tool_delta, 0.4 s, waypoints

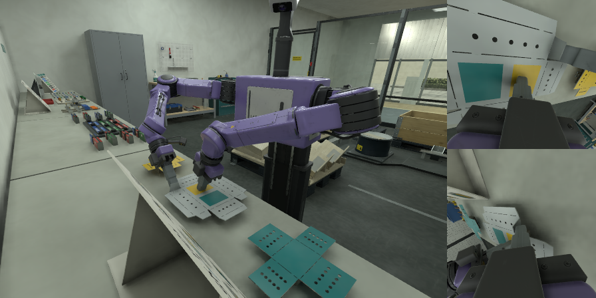R -164 376 663, 41 77 -49, -49 64 59, 0. L -67 383 655, -25 93 28, -60 -38 71, 0. Base. Camera 426, 1 35 94, 100 -2 0

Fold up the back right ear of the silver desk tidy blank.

R500502492501500500500 L500496510500499500500 B500500500
